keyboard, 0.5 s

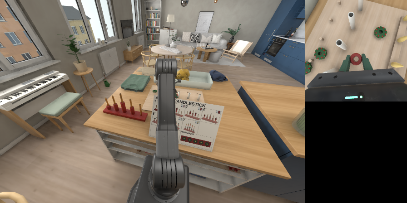R 227 596 791, 49 87 9, 19 0 -98, 34. Base. Head 15 40. Camera 666, 0 65 76, 100 0 0

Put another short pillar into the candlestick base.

> a8 r6 s2 q1 x8
